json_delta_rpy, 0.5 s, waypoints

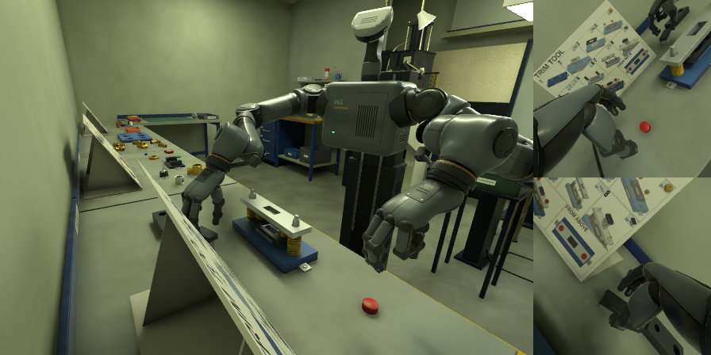R 717 -33 925, 0 0 -100, 99 14 1, 44, tips 17 16 123, 26 77 125, 6 77 125, -13 40 67. L 582 354 978, -1 0 -100, -91 41 1, 63, tips 17 -7 124, 27 -86 125, 6 -86 125, -13 -40 66. Base. Camera 998 480 1232, -65 -69 -31, -73 68 2

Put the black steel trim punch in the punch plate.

{"right": {"position": {"x": 1.3, "y": 0.5, "z": -16.5}, "rotation": {"roll": 0.0, "pitch": -0.2, "yaw": -0.1}, "grip": 0.36, "thumb": {"thumb_x": 0.0, "thumb_y": 4.0, "thumb_z": 0.0}, "index": {"index_x": -0.1, "index_y": -3.0, "index_z": 0.0}, "middle": {"middle_x": 0.0, "middle_y": -3.3, "middle_z": 0.0}, "ring": {"ring_x": 0.0, "ring_y": -0.2, "ring_z": -0.3}}, "left": {"position": {"x": -0.4, "y": -0.2, "z": 0.1}, "thumb": {"thumb_x": 0.1, "thumb_y": 0.5, "thumb_z": 0.0}, "index": {"index_x": -0.3, "index_y": -0.3, "index_z": 0.0}, "middle": {"middle_x": 0.0, "middle_y": 0.6, "middle_z": 0.0}, "ring": {"ring_x": -0.2, "ring_y": -0.1, "ring_z": -0.7}}}
